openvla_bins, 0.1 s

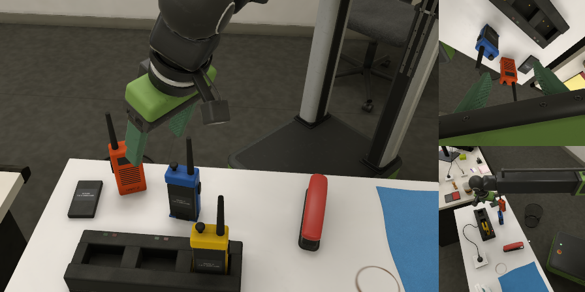R -92 -8 615, -27 52 81, -66 51 -55, 74. Camera 1453, 1 -73 -68

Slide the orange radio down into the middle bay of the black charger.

117 120 136 128 144 144 194
